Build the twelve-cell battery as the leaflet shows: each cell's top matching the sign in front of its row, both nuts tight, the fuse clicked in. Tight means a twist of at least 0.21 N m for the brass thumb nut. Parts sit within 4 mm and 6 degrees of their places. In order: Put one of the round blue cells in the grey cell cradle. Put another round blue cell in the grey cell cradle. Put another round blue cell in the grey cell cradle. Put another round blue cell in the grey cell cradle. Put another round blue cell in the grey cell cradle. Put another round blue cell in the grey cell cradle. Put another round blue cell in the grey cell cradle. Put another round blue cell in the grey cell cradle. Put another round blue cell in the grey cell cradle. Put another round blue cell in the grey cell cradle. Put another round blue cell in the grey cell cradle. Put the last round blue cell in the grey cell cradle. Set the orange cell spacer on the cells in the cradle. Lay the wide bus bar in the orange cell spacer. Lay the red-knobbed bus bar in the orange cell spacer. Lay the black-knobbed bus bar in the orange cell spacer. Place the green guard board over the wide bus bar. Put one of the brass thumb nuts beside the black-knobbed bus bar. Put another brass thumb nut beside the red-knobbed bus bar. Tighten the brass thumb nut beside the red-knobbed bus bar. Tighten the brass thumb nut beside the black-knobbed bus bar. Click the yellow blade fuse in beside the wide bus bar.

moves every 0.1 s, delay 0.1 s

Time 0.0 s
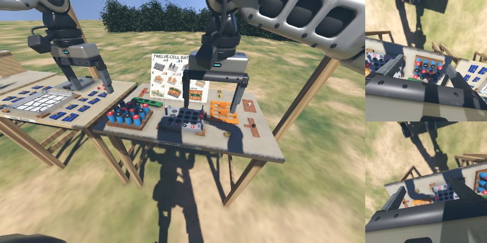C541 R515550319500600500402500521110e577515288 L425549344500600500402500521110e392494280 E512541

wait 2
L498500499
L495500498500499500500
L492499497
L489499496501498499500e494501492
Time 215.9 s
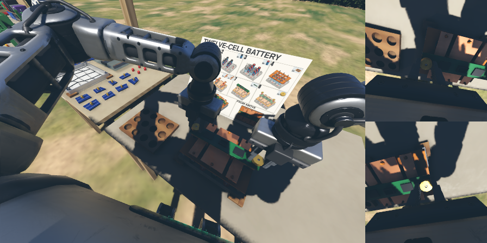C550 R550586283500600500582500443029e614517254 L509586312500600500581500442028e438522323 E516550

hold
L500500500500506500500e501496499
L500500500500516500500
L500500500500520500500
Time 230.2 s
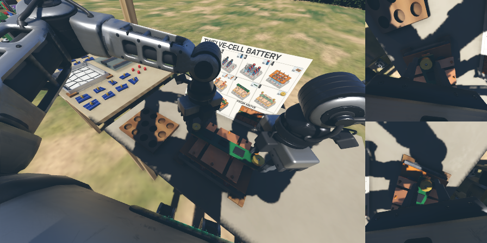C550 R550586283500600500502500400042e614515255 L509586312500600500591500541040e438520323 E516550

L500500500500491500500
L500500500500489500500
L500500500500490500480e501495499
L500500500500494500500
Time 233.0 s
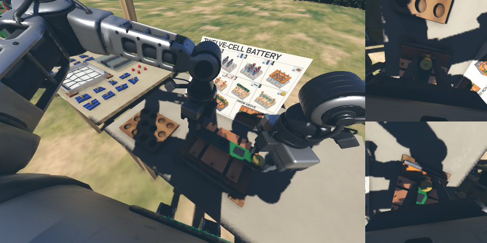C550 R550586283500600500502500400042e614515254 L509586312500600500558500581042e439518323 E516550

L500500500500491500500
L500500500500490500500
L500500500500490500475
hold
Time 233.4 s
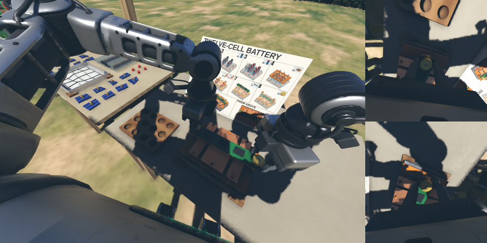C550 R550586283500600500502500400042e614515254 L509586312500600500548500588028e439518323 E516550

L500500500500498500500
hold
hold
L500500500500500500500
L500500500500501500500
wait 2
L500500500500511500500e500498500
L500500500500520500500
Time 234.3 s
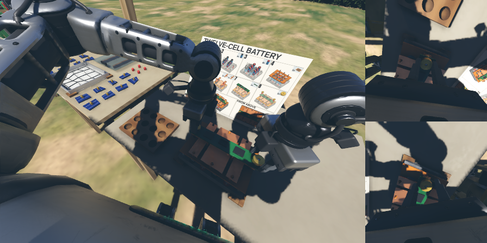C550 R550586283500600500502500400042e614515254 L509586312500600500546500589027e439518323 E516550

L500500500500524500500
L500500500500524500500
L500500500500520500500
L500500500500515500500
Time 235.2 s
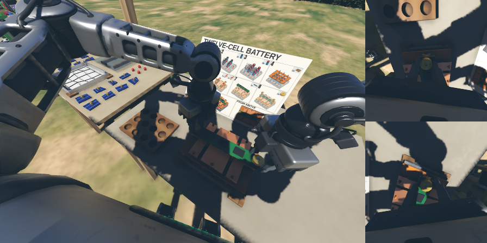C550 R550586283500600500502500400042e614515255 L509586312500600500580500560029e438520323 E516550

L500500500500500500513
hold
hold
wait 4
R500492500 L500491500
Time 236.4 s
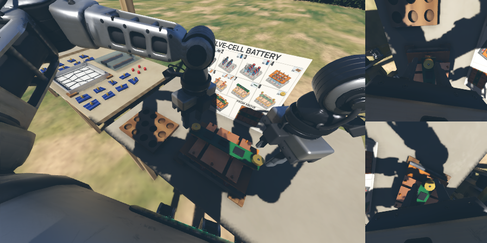C550 R555581287500600500510500401042e615514252 L503579314500600500577500564042e434516322 E516550

R542505530500478500500 L449491512500486500500e447499482
R543507530500477500500 L447492512500486500500
R543508530500477500500 L447492512500486501500
R543507531501478499500 L451492511500487501500
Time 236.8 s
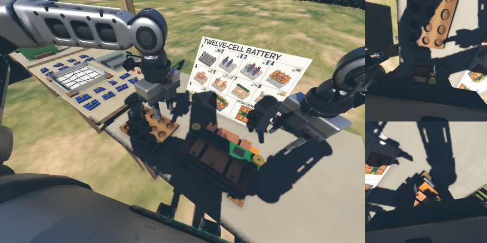C550 R573583300499600500543500410050e619518245 L480574319501600500561499579042e411515314 E516550

R544507531501478499500 L456494510500488501500
R543507531500477500500e497503508 L468496507500491501500
R543508531500477500500 L481497505500495501500
R543508532501477499500 L491499503
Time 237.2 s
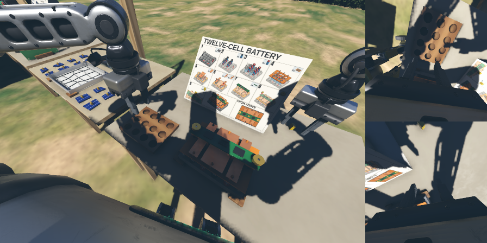C550 R590585312499600499567500426050e619521247 L464572322500600501549499587042e395519303 E516550

R543508532501477499500 L498500501500499500500
R542509531501478499500 L500500500
R539514529501479499500
R530524523501484500500
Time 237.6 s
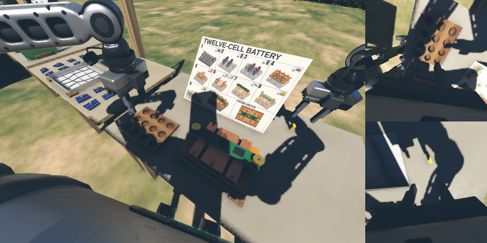C550 R612590327499600499590500457050e616524254 L462572323500600501547499588042e393519302 E516550

R520531516501489500500
R509527509501494499500
R502518504
R500509501
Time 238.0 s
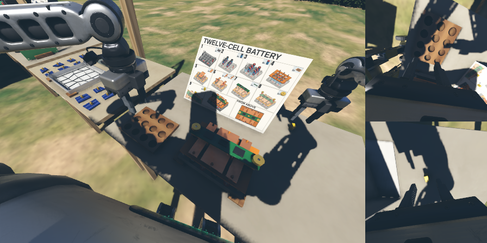C550 R619601332499600500595501470050e611531262 L462572323500600501547499588042e393519302 E516550

hold
hold
hold
hold
R500505500
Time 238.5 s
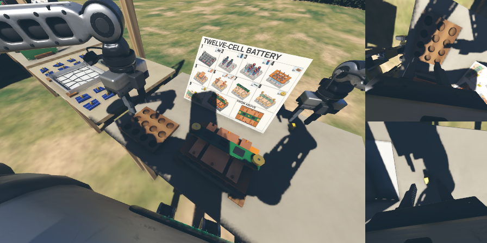C550 R619602332500600500595500470050e611532262 L462572323500600501547499588042e393519302 E516550

R500510501500499500500
R500516501500498500500
R500519500
R500516500500499500500
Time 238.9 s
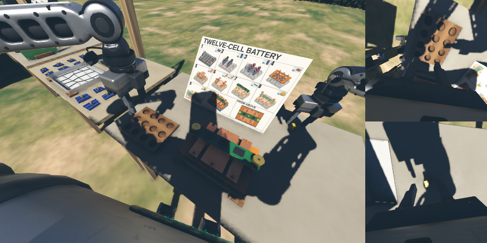C550 R619606333500600500596500471050e610534263 L462572323500600501547499588042e393519302 E516550

R500510500
R500504500
hold
hold
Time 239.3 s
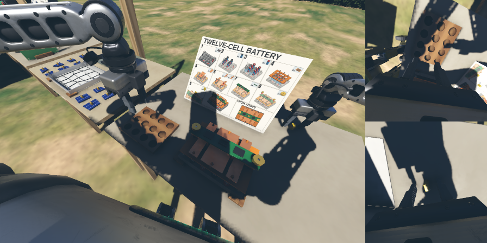C550 R619611333500600500596500472050e610537264 L462572323500600501547499588042e393519302 E516550

R500500500500500500460
R500500500500500500460
R500500500500500500460
R500500500500500500482
hold
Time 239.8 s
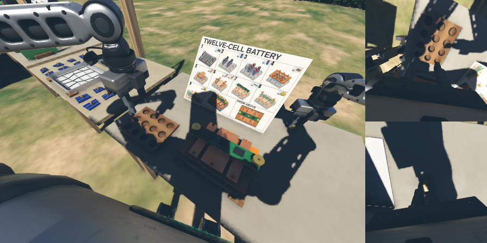C550 R619611333500600500596500472012e610537264 L462572323500600501547499588042e393519302 E516550

hold
R500496499
R499488497500499500500
R494486486500495500500
R486491469500489500500e521485469 Le500499500
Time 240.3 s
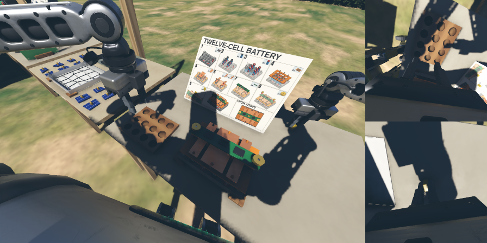C550 R619609332500600500596500473011e611535263 L462572323500600501547499588042e393519302 E516550

R481496457500485500500
R479498452500483500500
R475498453499482501500
R470494458499481501500
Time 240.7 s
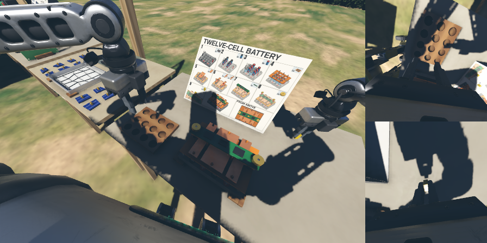C550 R612607315501600501600499493011e620530246 L462572323500600501547499588042e393519302 E516550

R463489468499481500500
R456484480499482500500
R453481490499483501500
R452479496500484501500e495488515
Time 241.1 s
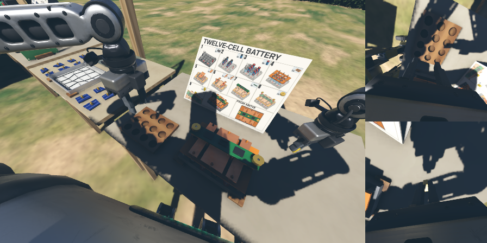C550 R596602301500600500598500521011e623529237 L462572323500600501547499588042e393519302 E516550

R451478498500485500500
R451477498499485500500
R451478498499484500500
R451478499500484501500
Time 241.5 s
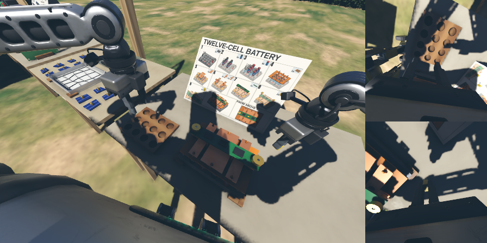C550 R574593299500600500590500544011e620524245 L462572323500600501547499588042e393520302 E516550

R451478499500485501500
R452478498500485500500e477482531
R451478498500485500500
R451478498500485501500
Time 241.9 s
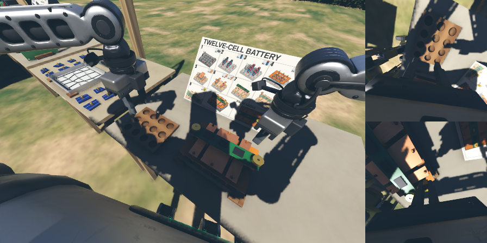C550 R553582299500600500577500564011e612518259 L462572323500600501547499588042e393519302 E516550

R455485498500486501500
R461497499500487500500
R472506500500491500500
R487512500500496501500
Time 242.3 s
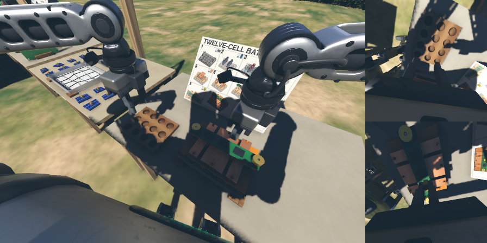C550 R533576298501600500561500579011e599513272 L462572323500600501547499588042e393519302 E516550

R498511500
hold
R500501500
hold
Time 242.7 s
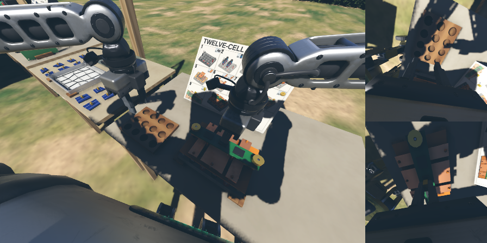C550 R529580298500600500558500582011e597515274 L462572323500600501547499588042e393519302 E516550

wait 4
R500501500
R499503501500499500500
R499505502
R499505501
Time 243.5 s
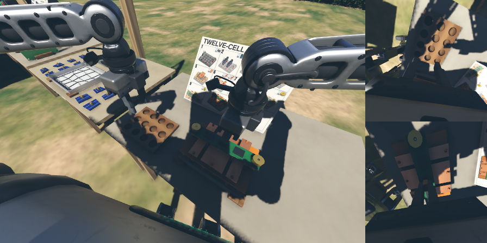C550 R529581298500600500557500582011e597515275 L462572323500600501547499588042e393519302 E516550

R500505500
R500505500
R500505500
R499505501
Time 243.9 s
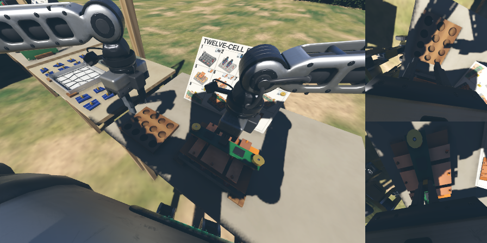C550 R529583298500600500557500582011e597517275 L462572323500600501547499588042e393519302 E516550

R499505501
R499506501
R499506501
R499506501
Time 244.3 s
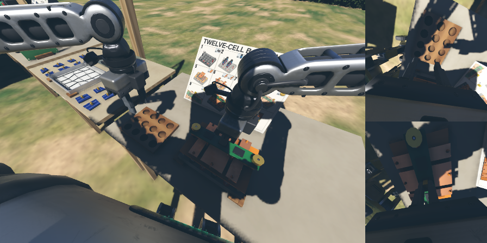C550 R529584298500600500557500582011e596517276 L462572323500600501547499588042e393519302 E516550

hold
R499503501
hold
hold
R499501501
R500499500
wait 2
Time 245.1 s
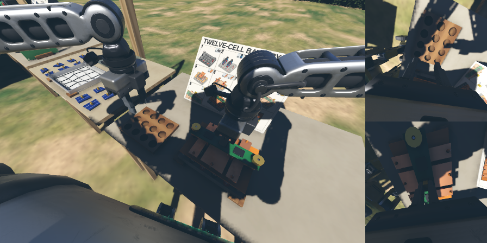C550 R529585298500600500557500582011e597518275 L462572323500600501547499588042e393519302 E516550

hold
R500498500500500500517
hold
hold
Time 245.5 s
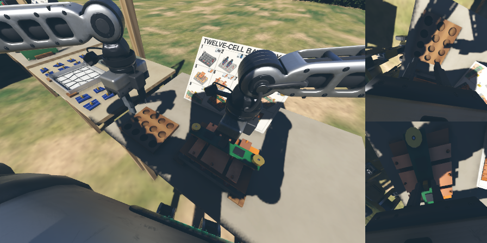C550 R529584298500600500557500582028e597518275 L462572323500600501547499588042e393519302 E516550

hold
R500497500
R500491500
R506485499500502500500
R518481497500506500500
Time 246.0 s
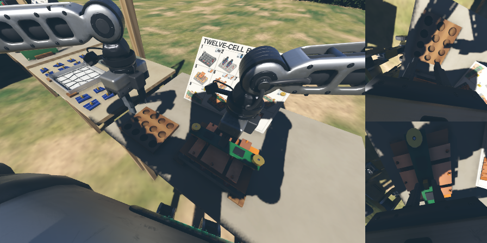C550 R529582298500600500557500582028e597517275 L462572323500600501547499588042e393519302 E516550

R531482494500510500500e523490475
R541489491500513500500e529494467
R546494491500515500500
R547495491499515500500
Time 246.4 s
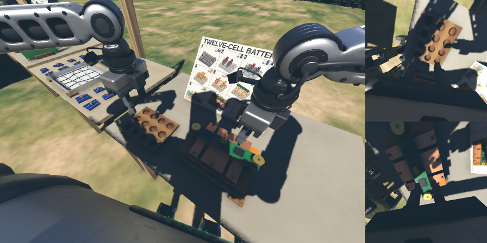C550 R542575296499600501568500573028e607513264 L462572323500600501547499588042e393519302 E516550

R547495491499515499500
R546495490500516499500
R543495491500515499500
R539496492499513499500
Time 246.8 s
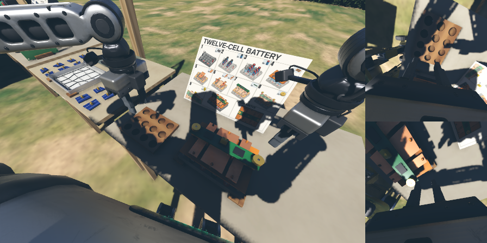C550 R563573291500600500584500555028e619516246 L462572323500600500547499588042e393519302 E516550

R531497495499510500500
R520498497500506500500
R510499498500503499500
hold
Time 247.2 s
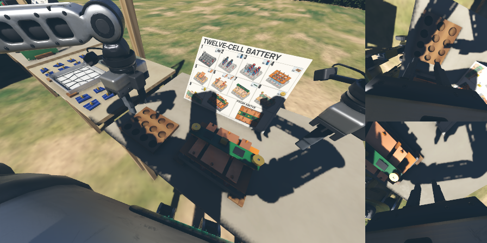C550 R575572289499600500591501542028e623519234 L462572323500600501547499588042e393519302 E516550

R501500500
hold
R500500500
hold
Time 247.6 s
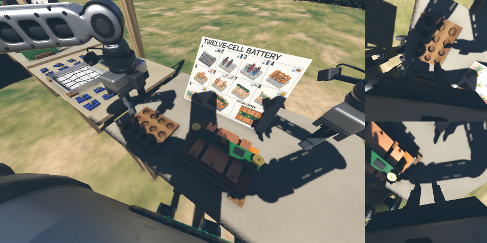C550 R577572289500600500592500540028e623519233 L462572323500600501547499588042e393519302 E516550

hold
hold
hold
hold
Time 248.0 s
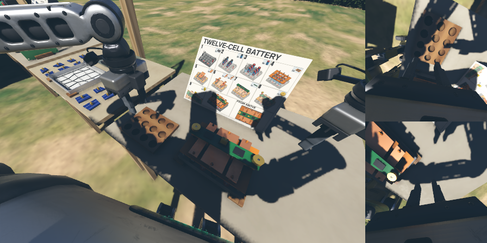C550 R577572289500600500592500540028e623519233 L462572323500600501547499588042e393519302 E516550

done
